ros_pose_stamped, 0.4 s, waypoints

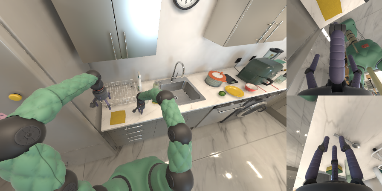R 606 -135 56, -1 0 -100, 46 89 -1, 31. L 523 140 384, 0 0 -100, 0 -100 0, 102. Camera 54 -19 940, 65 -16 -74, -24 -97 0
right_pose: {position: {x: 0.6060, y: -0.1352, z: 0.0559}, orientation: {x: -0.236, y: -0.972, z: 0.002, w: 0.006}}
right_gripper: {position: 0.0311}
left_pose: {position: {x: 0.5230, y: 0.1401, z: 0.3841}, orientation: {x: -1.000, y: 0.000, z: 0.001, w: 0.000}}
left_gripper: {position: 0.1020}

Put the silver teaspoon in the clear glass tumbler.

right_pose: {position: {x: 0.6072, y: -0.1346, z: 0.0348}, orientation: {x: -0.237, y: -0.971, z: 0.001, w: 0.002}}
left_pose: {position: {x: 0.5224, y: 0.1395, z: 0.3843}, orientation: {x: -1.000, y: 0.000, z: 0.000, w: 0.000}}
